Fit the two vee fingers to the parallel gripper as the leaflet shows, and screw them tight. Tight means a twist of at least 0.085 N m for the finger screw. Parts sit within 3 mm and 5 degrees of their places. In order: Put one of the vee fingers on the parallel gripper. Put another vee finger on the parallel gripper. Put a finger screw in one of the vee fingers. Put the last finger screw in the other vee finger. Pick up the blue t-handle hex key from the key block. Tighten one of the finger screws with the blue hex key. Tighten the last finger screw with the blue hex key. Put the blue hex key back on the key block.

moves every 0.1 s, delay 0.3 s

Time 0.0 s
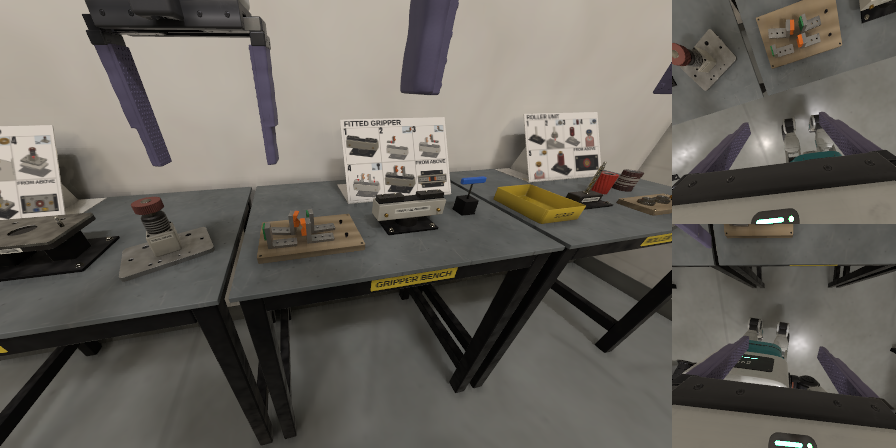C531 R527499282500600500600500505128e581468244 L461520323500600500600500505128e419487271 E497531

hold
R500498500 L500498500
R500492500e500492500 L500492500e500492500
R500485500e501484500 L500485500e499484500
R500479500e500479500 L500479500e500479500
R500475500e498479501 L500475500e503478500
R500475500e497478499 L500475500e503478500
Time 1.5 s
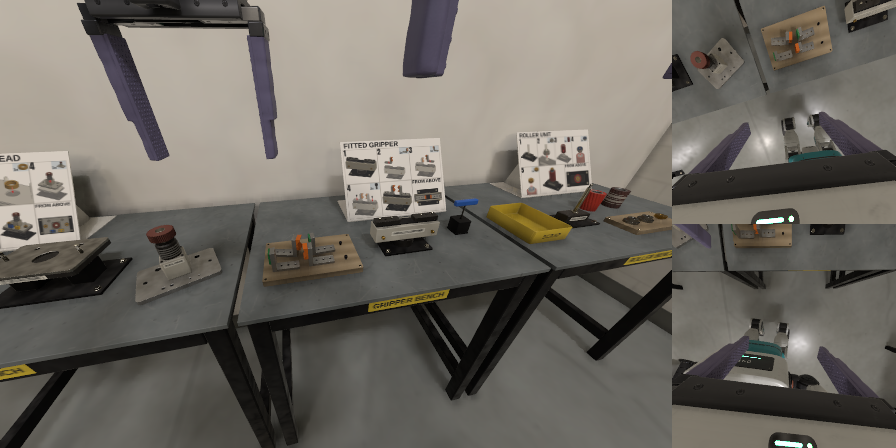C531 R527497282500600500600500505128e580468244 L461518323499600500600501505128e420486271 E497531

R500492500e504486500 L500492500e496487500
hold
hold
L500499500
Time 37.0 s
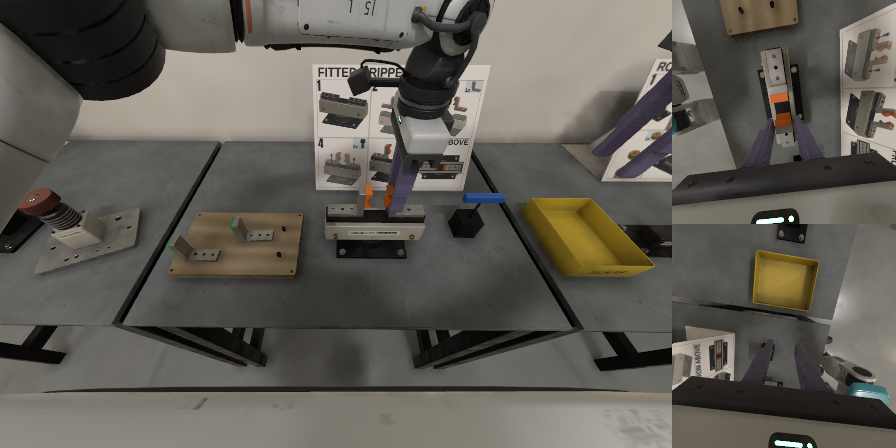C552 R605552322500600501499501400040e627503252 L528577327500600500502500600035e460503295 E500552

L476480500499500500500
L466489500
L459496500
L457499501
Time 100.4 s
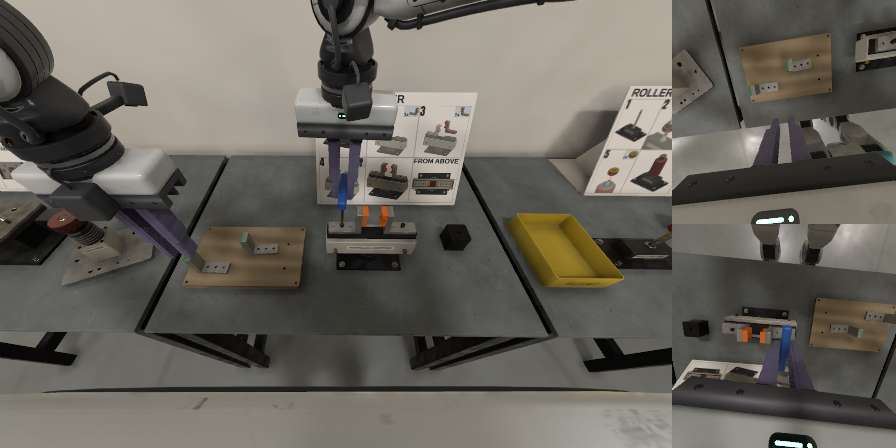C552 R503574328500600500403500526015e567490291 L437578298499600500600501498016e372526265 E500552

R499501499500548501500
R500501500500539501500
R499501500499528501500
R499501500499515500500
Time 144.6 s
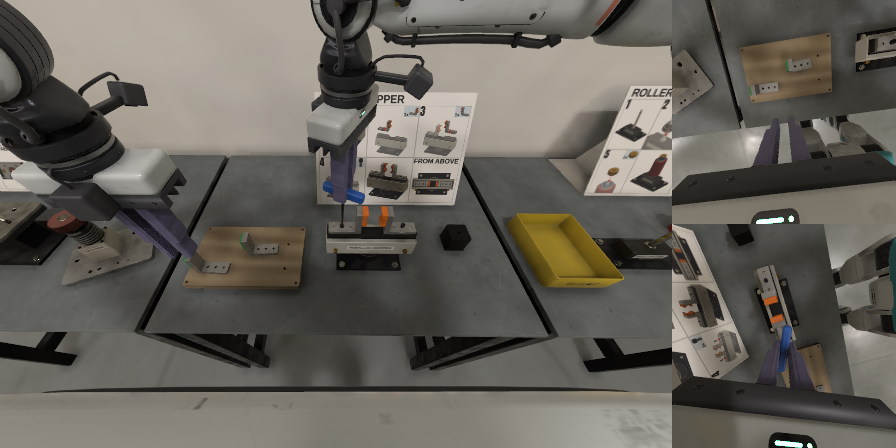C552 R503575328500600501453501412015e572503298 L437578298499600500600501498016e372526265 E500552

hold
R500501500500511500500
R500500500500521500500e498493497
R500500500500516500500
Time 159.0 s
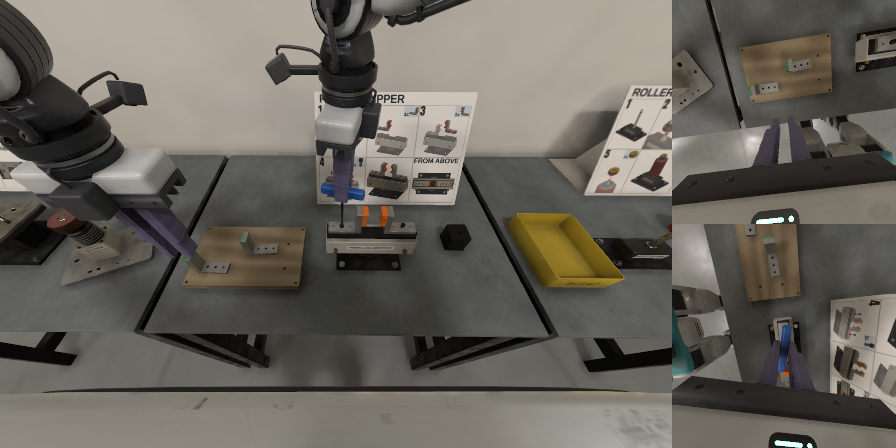C552 R503575327500600500525500597015e563485288 L437578298499600500600501498016e372526265 E500552

R500494500
hold
R500493499500499500500
R500493499500491500500
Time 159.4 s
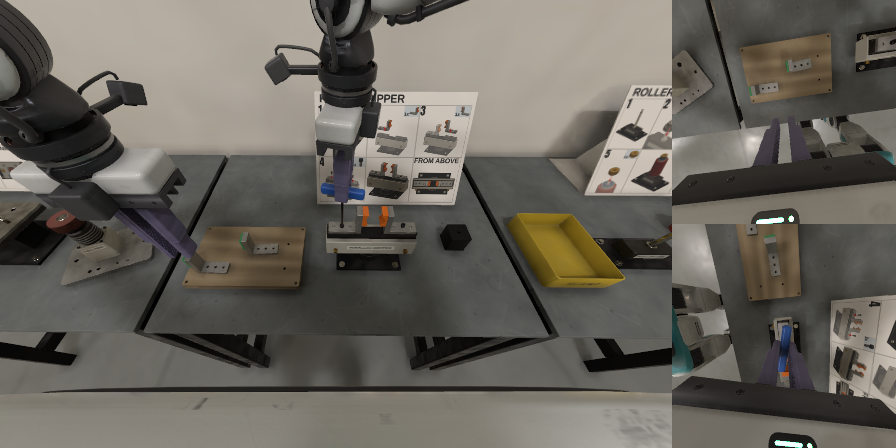C552 R503575327500600500525500597015e563485287 L437578298499600500600501498016e372526265 E500552

R499494500500480500500
R499494500500468500500e504504504
R501501499500459500500
R501503500500455500500
R500502500500455500500
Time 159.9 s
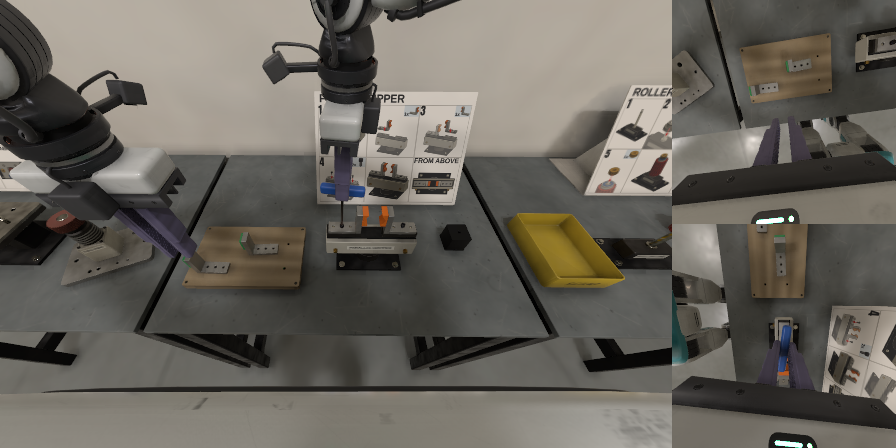C552 R503573327500600500510500599015e564486288 L437578298499600500600501498016e372526265 E500552

R500500499500464499500
R500500500500474500500
R500500500500486500500
hold
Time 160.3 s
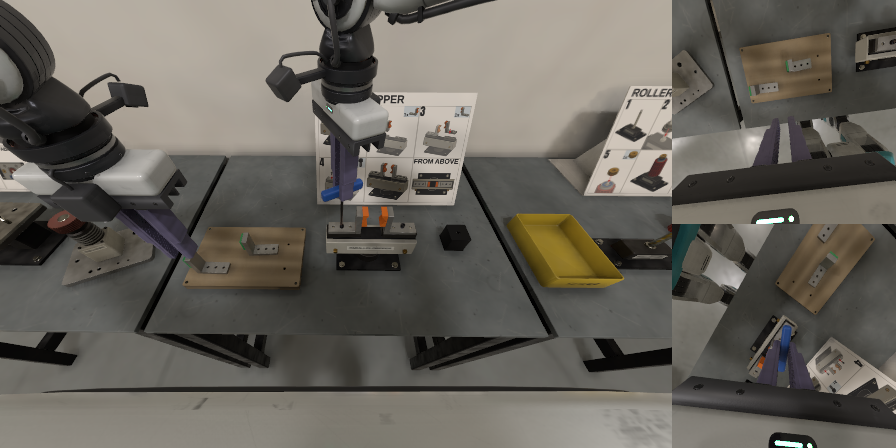C552 R503574327500600500448500585015e567490291 L437578298499600500600501498016e372526265 E500552

hold
R500500500500500500500
hold
R500500500
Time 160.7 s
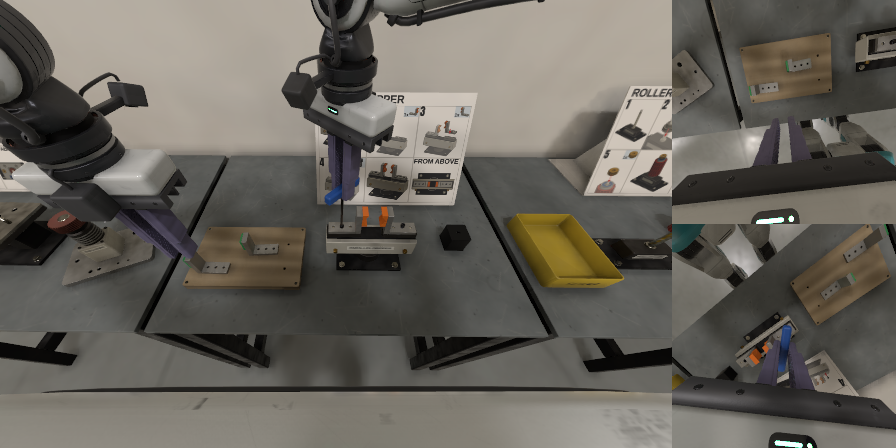C552 R503573327500600500429500570015e568492292 L437578298499600500600501498016e372526265 E500552

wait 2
R500501500
hold
R501502500
R501503500
R500504500
R500503500
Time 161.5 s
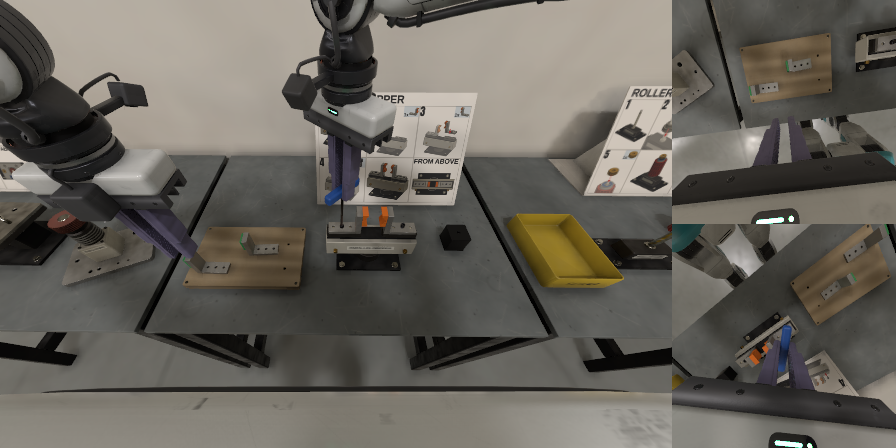C552 R503574328500600500429500570015e568492292 L437578298499600500600501498016e372526265 E500552

R500503500
hold
hold
hold
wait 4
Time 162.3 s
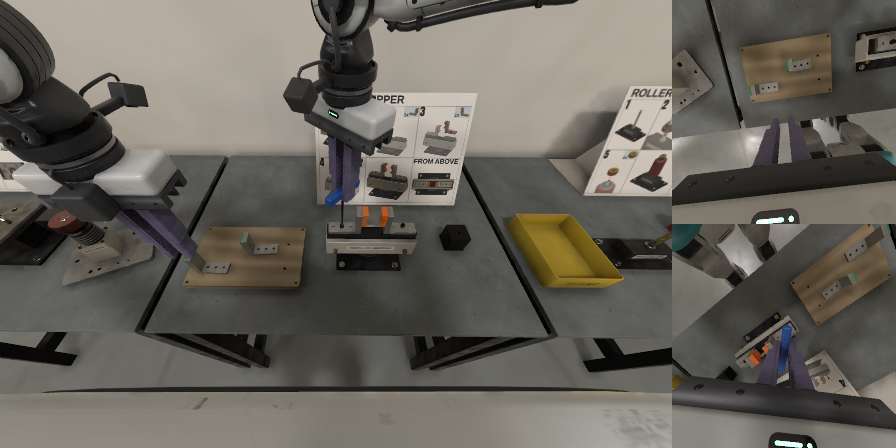C552 R504575328500600500429500570015e568492293 L437578298499600500600501498016e372527265 E500552

R500503500500494500500
R500503500500488500500
R500503500500486500500
R500502500500486500500
R500501500500486500500
R500501500500487500500
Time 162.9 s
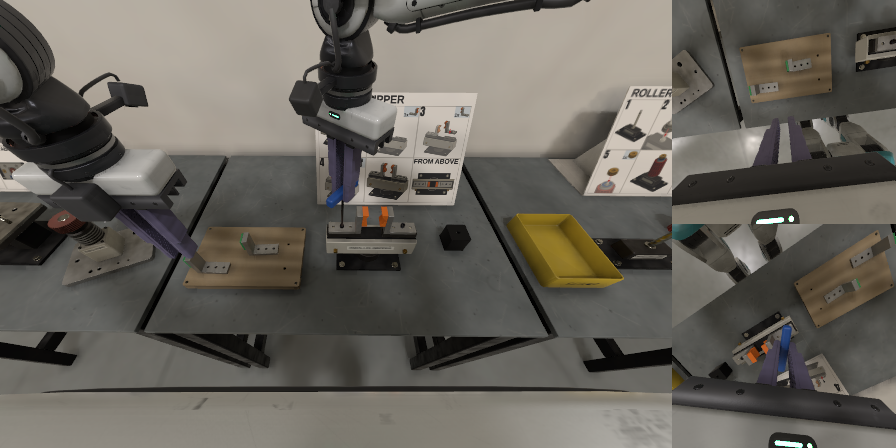C552 R503575328500600500420500560015e568493293 L437578298499600500600501498016e372527265 E500552

R500501500500492500500
hold
hold
R500501500500510500500
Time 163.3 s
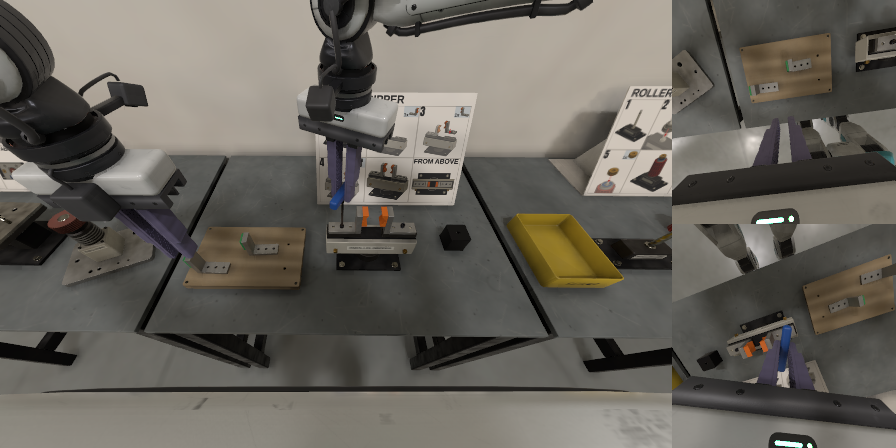C552 R503575328500600500411500546015e569494294 L437578298499600500600501498016e372526265 E500552

R500501500500519500500
R500501500500515500500
hold
hold
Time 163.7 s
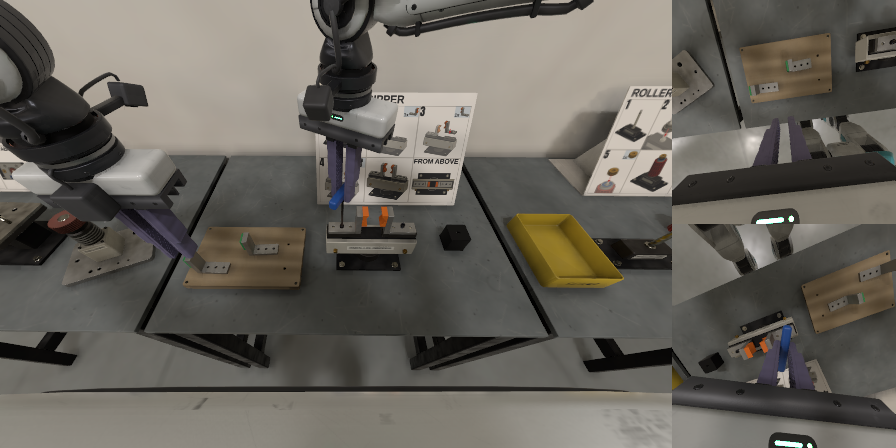C552 R503575328500600500418500557015e569494293 L437578298499600500600501498016e372526265 E500552

R500501500500510500500
R500501500500518500500
R500501500500513500500
hold
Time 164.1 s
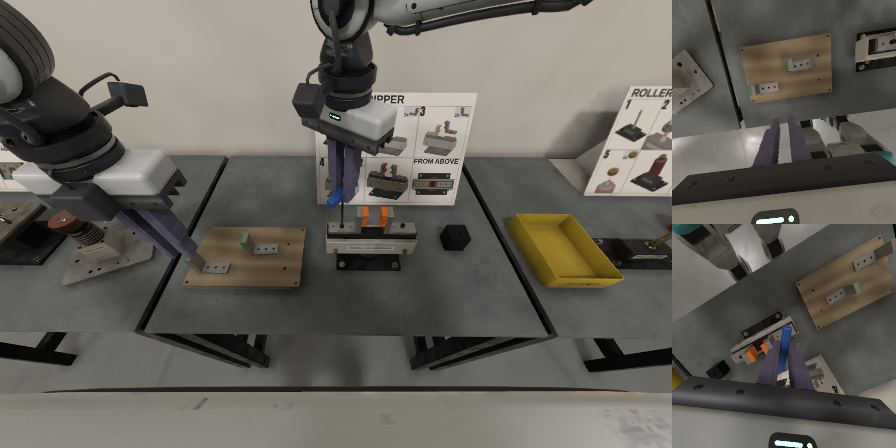C552 R503575328500600500424500565015e568493293 L437578298499600500600501498016e372526265 E500552

hold
R500501500500501500500
hold
hold
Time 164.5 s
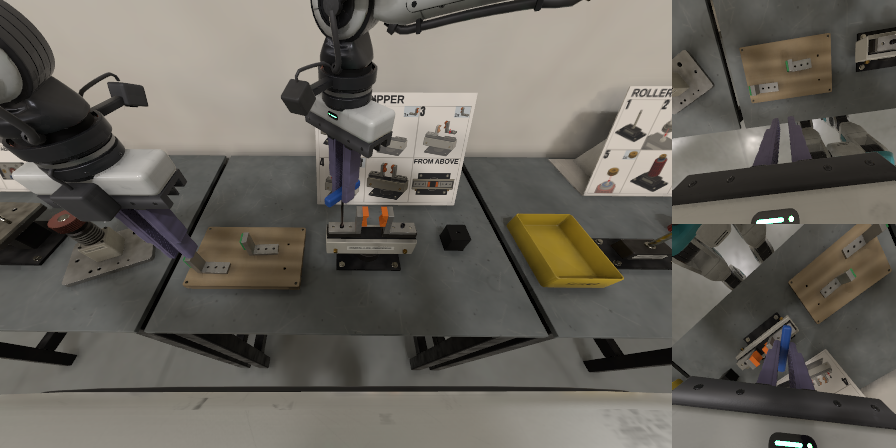C552 R503575328500600500432500573015e568492293 L437578298499600500600501498016e372526265 E500552

hold
hold
hold
hold
hold
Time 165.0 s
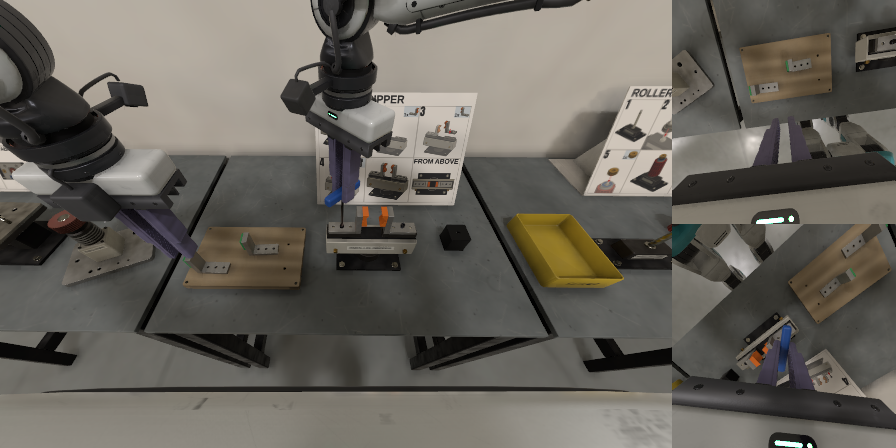C552 R503575328500600500432500574015e568492293 L437578298499600500600501498016e372526265 E500552

hold
hold
R500501500500515500500e496494496
R500501500500527500500
R500501500500520500500
R500501500500508500500
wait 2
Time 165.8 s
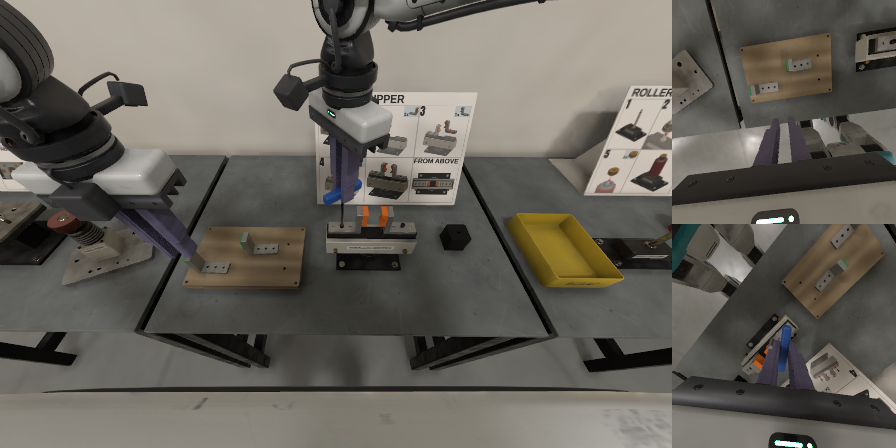C552 R504575328500600500448500585015e567490291 L437578298499600500600501498016e372526265 E500552

R500501500500515500500
R500501500500527500500
R500501500500521500500
hold
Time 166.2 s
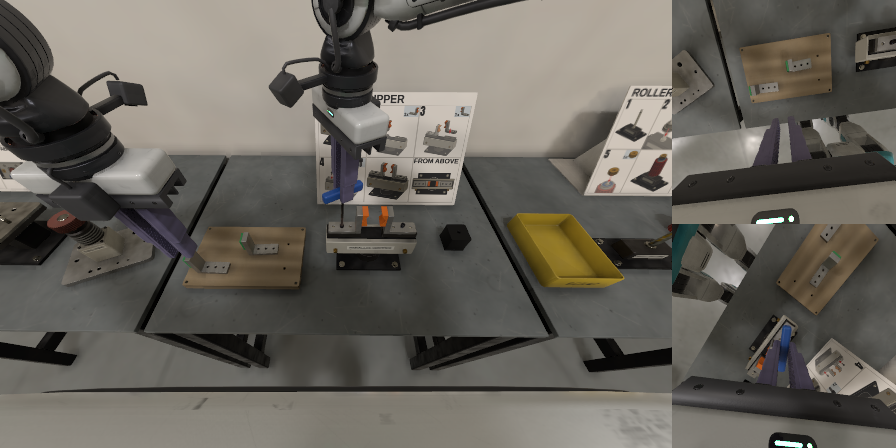C552 R504575328500600500453500588015e567490291 L437578298499600500600501498016e372526265 E500552

hold
hold
hold
hold
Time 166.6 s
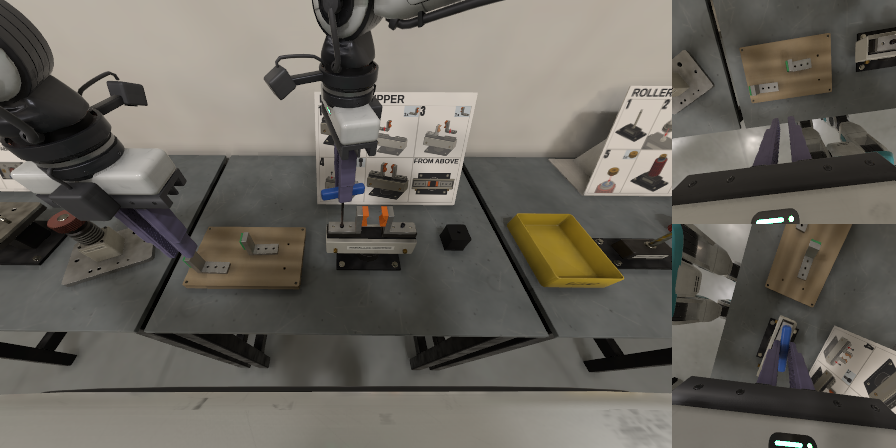C552 R504575328500600500477500597015e566488290 L437578298499600500600501498016e372526265 E500552

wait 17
R500501500500499500490
R499501500500489500500
R499501500500480500500
R500501500500484500500
hold
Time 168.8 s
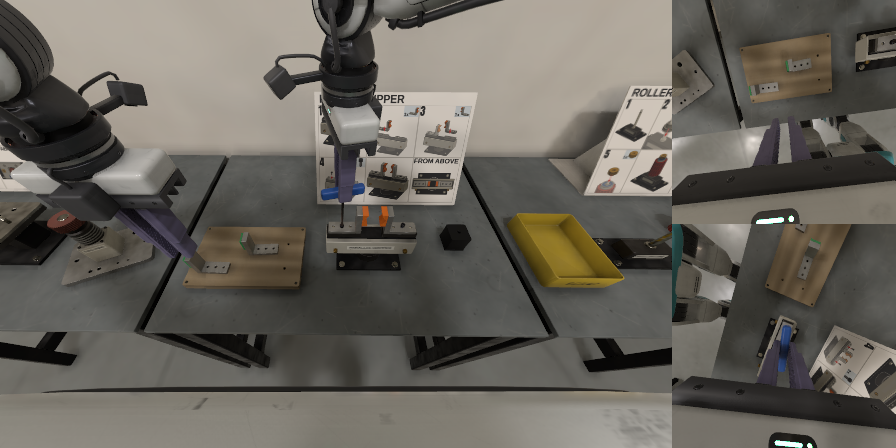C552 R504575328500600500475500597015e566489290 L437578298499600500600501498016e372526265 E500552

R500499500
R500497500
R500493500
R500491499
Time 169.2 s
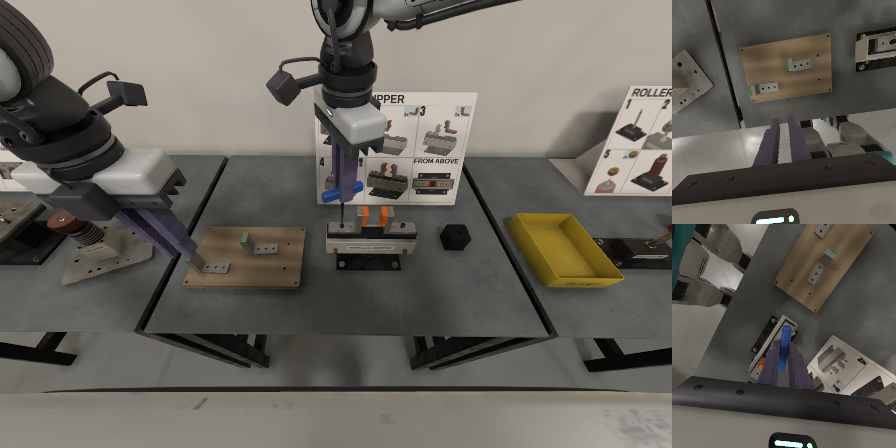C552 R504575328500600500459500591015e566490291 L437578298499600500600501498016e372526265 E500552

R500494500
hold
hold
hold
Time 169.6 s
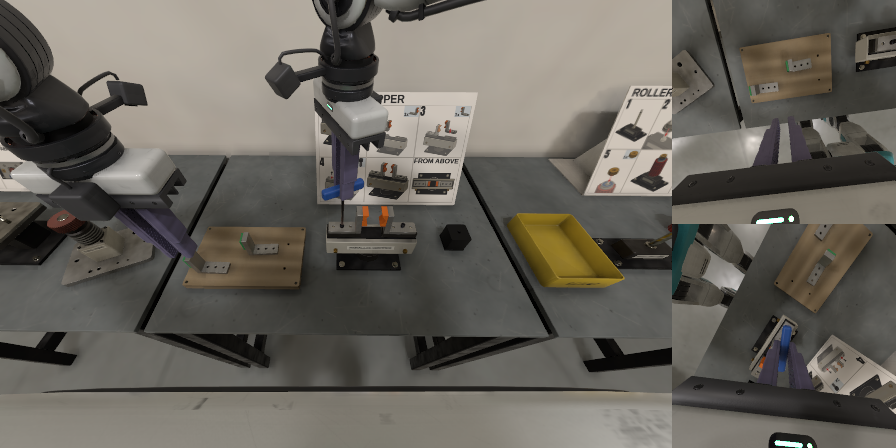C552 R504572327500600500459500591015e567489290 L437578298499600500600501498016e372526265 E500552

R500499497500494500500
R500498494500486500500
R501496490500477500500
R502496487500469500500
